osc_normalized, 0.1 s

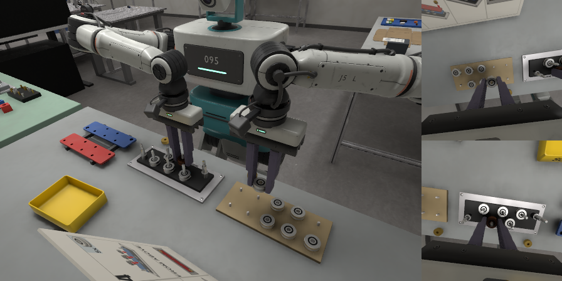R 360 30 51, 1 0 -100, -2 -100 0, 31. L 380 266 97, -1 0 -100, -1 -100 0, 30. Base. Camera 741 391 492, -66 -46 -60, -54 84 -5

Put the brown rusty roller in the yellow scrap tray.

[0.013, -0.018, 0.102, 0.000, 0.000, 0.000, 1.00, -0.002, -0.003, -0.002, 0.000, 0.000, 0.000, 1.00, 0.000, 0.000, 0.000]
